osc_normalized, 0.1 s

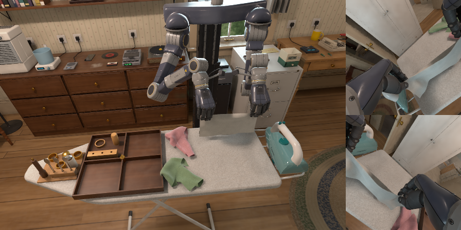R 461 -115 1028, 0 0 -100, 99 14 0, 0, tips 16 39 124, 23 51 126, 4 48 126, -13 47 122, -28 49 110. L 462 95 1027, 0 0 -100, -99 14 0, 0, tips 14 -37 125, 20 -51 126, 4 -51 126, -13 -47 122, -28 -49 109. Base. Camera 1173 -302 1649, -77 3 -64, 8 100 -5

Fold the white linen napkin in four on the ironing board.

[-0.020, 0.001, -0.025, 0.000, 0.000, 0.000, 1.00, 0.000, 0.000, 0.000, 0.000, 0.000, 0.000, 0.000, 0.000, 0.000, 0.000, 0.000, 0.000, 0.000, 0.000, 0.000, -0.021, -0.001, -0.025, -0.010, 0.013, 0.000, 0.99, 0.000, 0.000, 0.000, 0.000, 0.000, 0.000, 0.000, 0.000, 0.000, 0.000, 0.000, 0.000, 0.000, 0.000, 0.000, 0.000, 0.000, 0.000]
